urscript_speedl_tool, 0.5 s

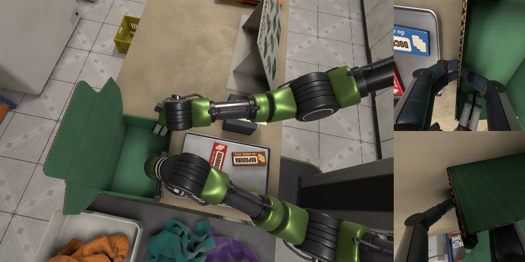R -104 707 265, -42 90 -12, -14 -19 -97, 10, tips 0 -15 142, 12 12 143, -12 12 144. L -70 668 114, -4 98 17, -98 -7 18, 0, tips 0 6 143, 12 -8 145, -12 -7 146. Base. Camera 727, 5 94 34, 100 -5 0

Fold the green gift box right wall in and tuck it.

speedl(in_tool([-0.003, -0.007, -0.002, 0.00, 0.00, 0.00]), a=5) # right
rq_move(255) # right
set_thumb([0.000, 0.003, 0.002]) # right
set_index([0.000, -0.004, 0.000]) # right
set_middle([0.000, -0.004, 0.000]) # right
speedl(in_tool([0.000, 0.000, 0.000, 0.00, 0.00, 0.00]), a=5) # left
rq_move(255) # left
set_thumb([0.000, 0.000, 0.000]) # left
set_index([0.000, 0.000, 0.000]) # left
set_middle([0.000, 0.000, 0.000]) # left
set_base([0.000, 0.000, 0.000])
